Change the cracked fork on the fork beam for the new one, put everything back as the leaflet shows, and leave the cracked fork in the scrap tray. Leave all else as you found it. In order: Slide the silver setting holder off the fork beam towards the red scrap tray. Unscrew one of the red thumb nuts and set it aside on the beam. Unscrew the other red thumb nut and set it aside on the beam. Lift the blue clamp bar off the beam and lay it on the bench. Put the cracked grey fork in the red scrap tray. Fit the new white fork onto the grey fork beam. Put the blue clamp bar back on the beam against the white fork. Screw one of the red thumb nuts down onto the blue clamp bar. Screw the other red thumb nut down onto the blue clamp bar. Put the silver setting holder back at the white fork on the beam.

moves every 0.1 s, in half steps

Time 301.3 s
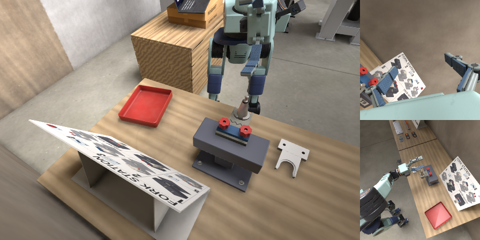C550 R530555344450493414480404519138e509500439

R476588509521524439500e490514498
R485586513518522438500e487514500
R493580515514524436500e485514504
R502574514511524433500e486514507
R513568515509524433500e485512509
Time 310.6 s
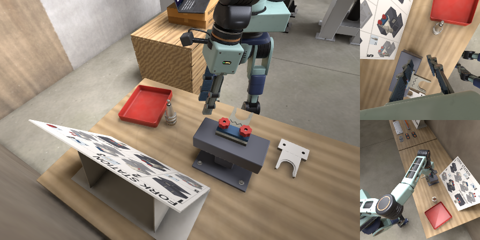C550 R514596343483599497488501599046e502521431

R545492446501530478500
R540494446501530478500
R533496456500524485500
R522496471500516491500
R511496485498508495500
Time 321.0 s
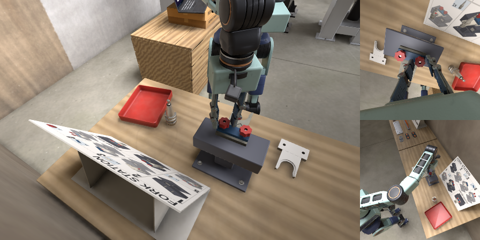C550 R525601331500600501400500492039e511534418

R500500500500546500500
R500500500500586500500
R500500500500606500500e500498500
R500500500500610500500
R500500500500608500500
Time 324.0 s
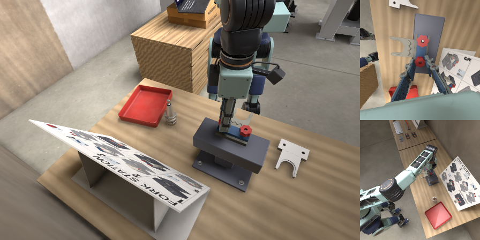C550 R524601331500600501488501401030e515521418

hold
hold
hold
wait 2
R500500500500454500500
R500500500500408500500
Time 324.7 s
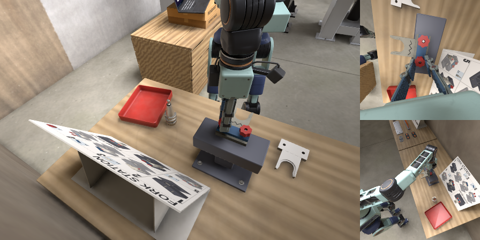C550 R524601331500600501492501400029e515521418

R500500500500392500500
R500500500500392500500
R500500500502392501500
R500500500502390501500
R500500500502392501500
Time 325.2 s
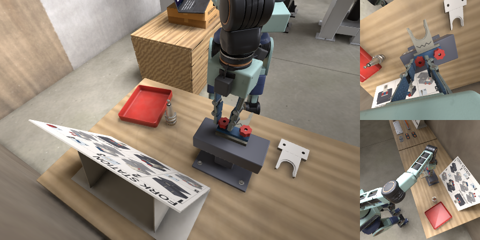C550 R524601331500600500580500440029e513524419

R500500500502392501500
R500500500502392501500e496516498
R500500500501392503500
R500500500499390502500
R500500500499390502500
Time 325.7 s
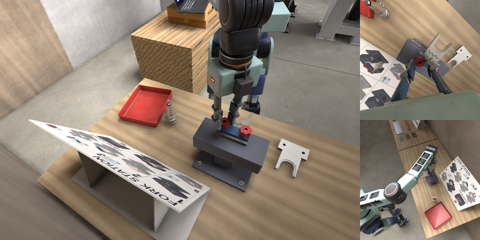C550 R525601331501600501589499546029e512528418

R500500500499392502500
R500500500499392502500e496512498
R500500500499390502500
R500500500499390502500
R500500500499390502500
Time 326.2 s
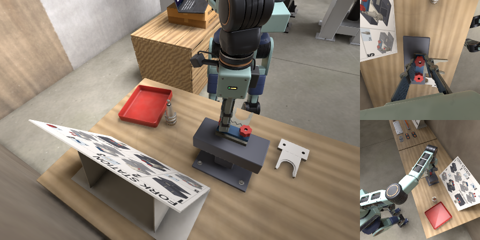C550 R525601331501600501507499600029e511531418

R500500500499390502500
R500500500499392502500
R500500500500392500500e496514500
R500500500500392500500
R500500500500392500500
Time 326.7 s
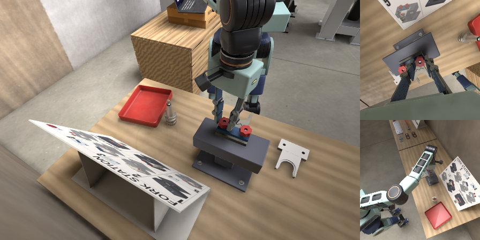C550 R525601331500600501425500566029e511533418

R500500500500392500500
R500500500500398500510
R500500500500436500500
R500500500500478500500
hold
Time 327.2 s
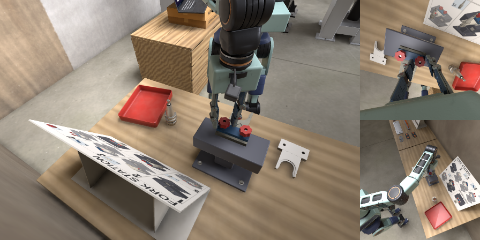C550 R525601331500600500400501492039e510534418

R500500500500508500500
R500500500500546500500
R500500500500586500500e501502498
R500498500500604500500
R500500500500608500500
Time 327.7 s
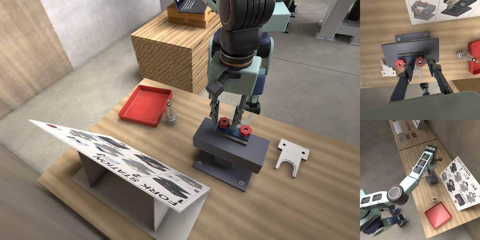C550 R525601331500600501410500544039e511534418

R500500500500610500500
R500500500500610500500
R500500500498610499500
R500500500498610499500
R500500500500608500500e502496501
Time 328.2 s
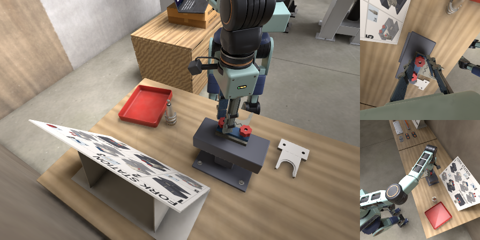C550 R524601331500600501491499600039e511530418

R501500498500608500500
R500500500500608500500
R500500500498608499500
R500500500498610499500
R500500500500610500500
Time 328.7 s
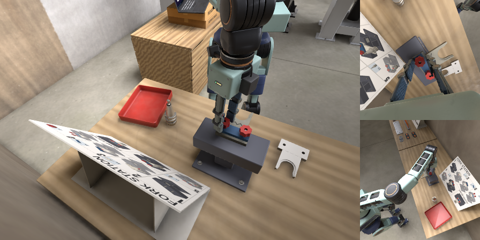C550 R524601331500600501581500559039e512528418

R500500500500608500500e503496499
R500500500500608500500
R500500500498608499500
R500500500498610499500
R499500502500608500500
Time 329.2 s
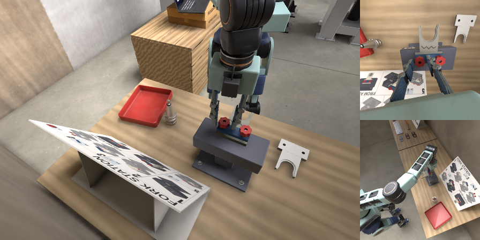C550 R525601331500600500596500472039e513525418

R500500500500608500500
R500500500500608500500
R500498500500608500500
R500500500500610500500e504494500
R500500500500602500500
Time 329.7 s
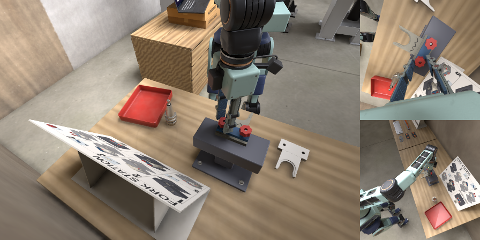C550 R524601331500600501527501404039e515522418

R500500500500564500500
R500498500500524500500
hold
R500500500500500500481
hold
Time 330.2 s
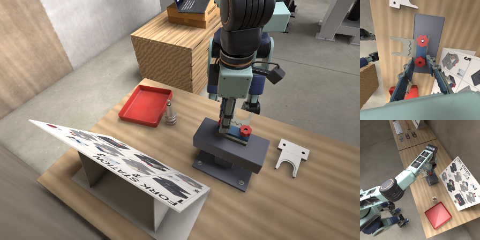C550 R524601331500600501488501401038e515521418

hold
hold
hold
hold
hold
hold
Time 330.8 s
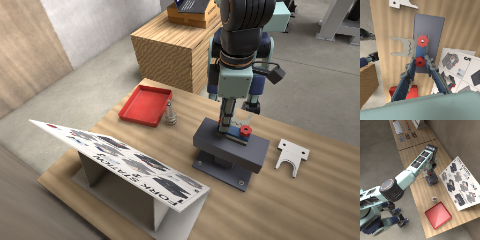C550 R524601331500600501488501401029e515521418

R500500500500454500500
R500500500500408500500
R500500500500392500500
R500500500500392500500
R500500500500390500500
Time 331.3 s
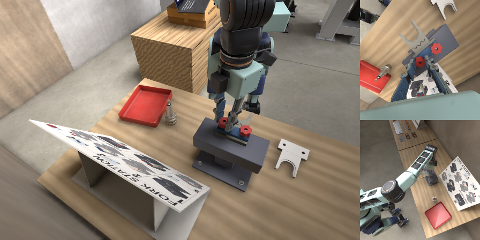C550 R524601331500600500566500425029e514523418

R500500500500390500500
R500500500502392501500
R500500500502392501500e496516498
R500500500500390500500
R500500500500390500500
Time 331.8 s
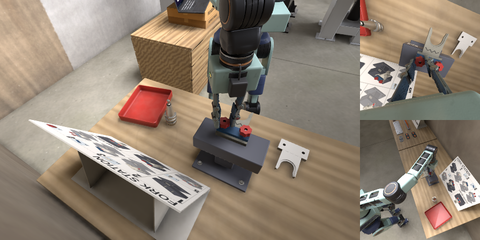C550 R524601331501600501600499507029e512527418

R500500500502392501500
R500500500500390500500
R500500500499390502500e493514501
R500500500499392502500
R500500500500392500500
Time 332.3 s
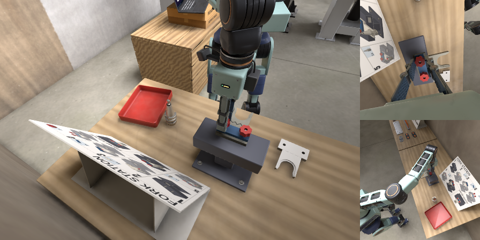C550 R525601331501600501537499593029e511530418

R500500500500390500500
R500500500499392502500
R500500500500390500500
R498500499500390500500
R498500499500390500500e497512501
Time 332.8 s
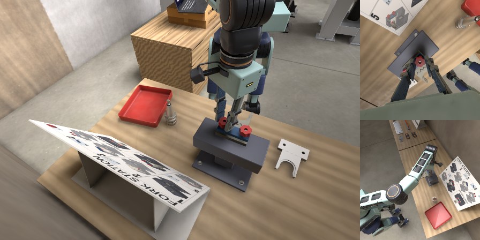C550 R525601331500600501448499585029e511531418

R498500499500392500500
R500500500500392500500
R500500500499392502500
R500500500499398502510
R500500500500436500500
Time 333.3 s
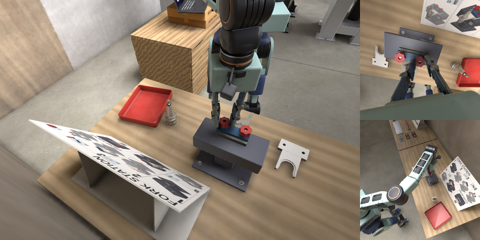C550 R524601331500600500400500496035e510533418

hold
hold
R500500500500508500500
R500500500500546500500e501502498
R500500500500586500500
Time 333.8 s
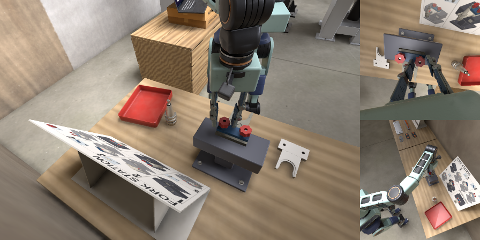C550 R525601331501600501401500516039e510534418

R500500500500606500500
R500500500500610500500
R501500498500610500500e503496499
R500500500500610500500
R500500500500610500500
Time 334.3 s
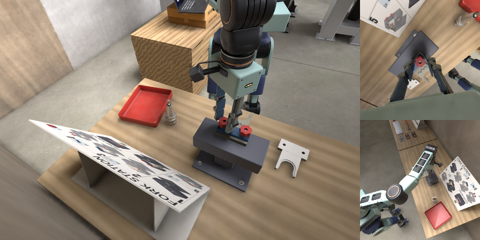C550 R525601331500600501462499593039e511532418

R500500500498608499500
R500500500498610499500
R499500502500610500500e502494501
R500500500500610500500
R501500498498608499500
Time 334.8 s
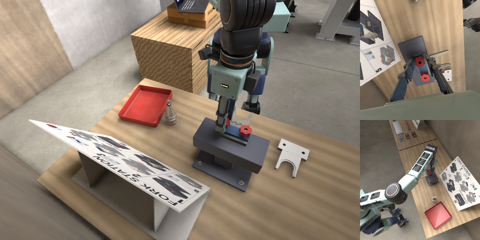C550 R525601331500600501560499580039e512529418

R500500500498608499500
R499500502500608500500
R500500500500610500500e503496499
R501500498500610500500
R500500500500610500500
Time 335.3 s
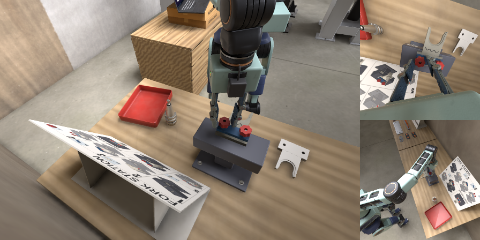C550 R524601331500600501600500491039e513527418

R500500500498610499500
R500498500498610499500
R500500500500610500500
R502500501500610500500
R500500500500610500500e504490500
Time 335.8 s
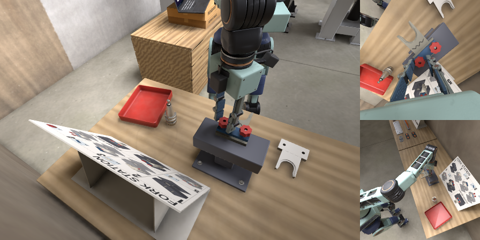C550 R525601331500600501543501410039e514523418

R500500500500610500500
R500500500500600500500
R500500500500562500500
R499500502500522500500
R500500500
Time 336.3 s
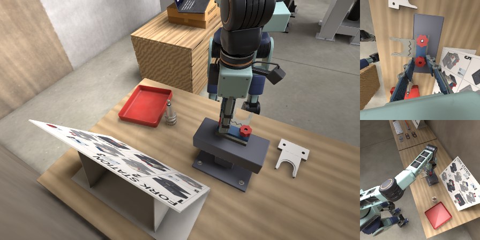C550 R524601331500600501486501401040e516521418

R501500498500500500481
hold
R500500500
hold
hold
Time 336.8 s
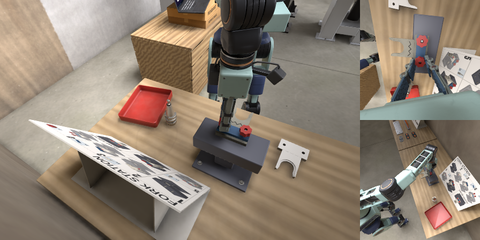C550 R525601331500600501485501401030e516521418

hold
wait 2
R500500500500454500500
R500500500500408500500
R500500500500390500500
R500500500500392500500e490518502
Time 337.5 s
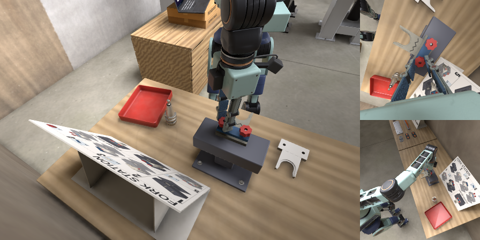C550 R525601331500600501538501408030e515522418

R500500500500392500500
R500500500500390500500
R500500500500390500500
R500500500500390500500
R500500500502392501500
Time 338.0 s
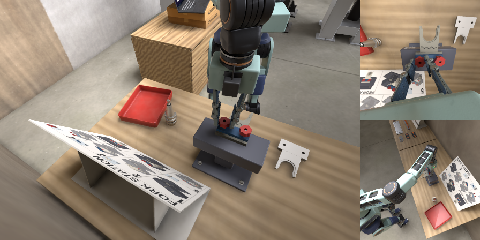C550 R525601331500600500599500485030e513526419

R500500500502390501500
R500498500500390500500e494516499
R500498500500390500500
R500498500500390500500
R500498500500390500500
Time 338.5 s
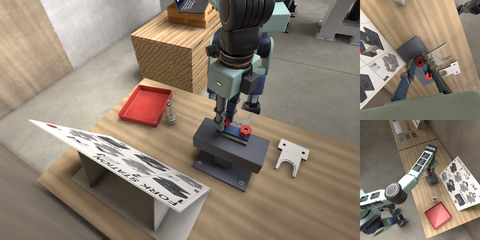C550 R524601331500600501572499570030e512529418

R500498500500392500500
R500498500500392500500
R500498500500390500500
R500498500500390500500e496514500
R500498500500390500500
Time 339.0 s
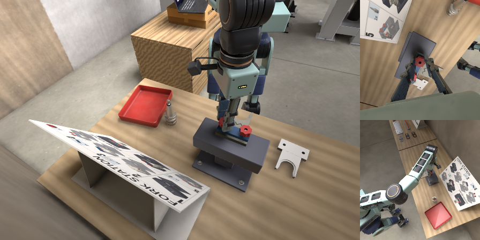C550 R524601331500600501468499595030e511532418

R500498500500390500500
R500498500500390500500
R500498500500390500500
R500498500500390500500
R500498500499396502510
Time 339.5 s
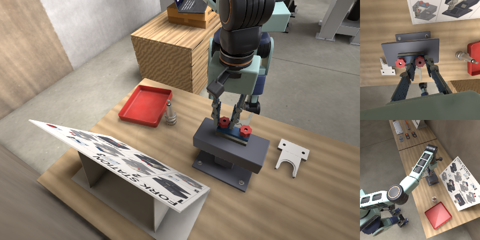C550 R524601331501600501405500532030e511533418

R500498500499434502500
R500500500500478500500
hold
R500502500500508500500
R501500503500546500500e498506499
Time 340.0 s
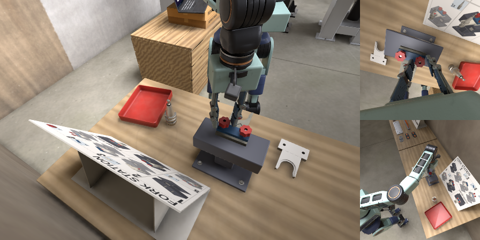C550 R524600331500600500400500495040e511533418

R499500502500588500500
R500500500500606500500
R501500498500610500500
R500500500498610499500
R500500500498610499500
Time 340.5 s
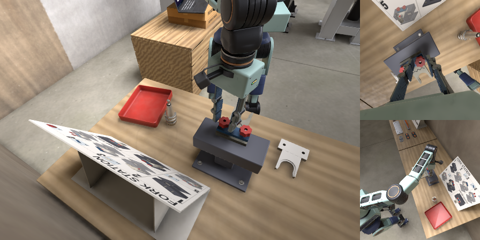C550 R525600331500600501437499577040e511532418

R500500500501608498500
R501500498501610498500e503500499
R500500500500612500500
R499500502500610500500
R500500500498610499500
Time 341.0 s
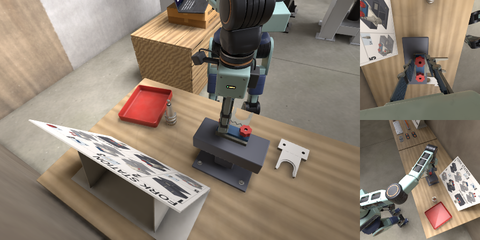C550 R524601331500600501524499597040e512530418

R500500500497610501500
R500500500500610500500
R500500500500610500500
R500500500500612500500e502496501
R500500500500610500500
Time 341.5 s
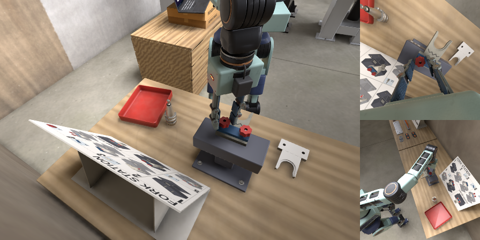C550 R524600331500600501598500519040e512527418

R500500500500610500500
R500500500498610499500
R502498501498610499500
R500500500500610500500
R501500498500610500500
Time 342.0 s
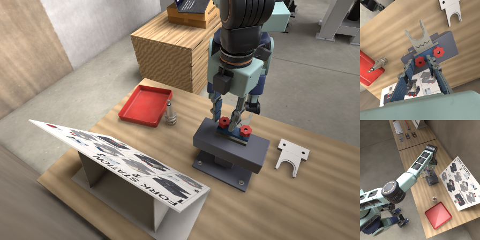C550 R524600331500600501566500425040e514524418

R500500500500610500500
R499500502500610500500
R500500500500602500500e504494500
R500498500500564500500
R499500502500524500500
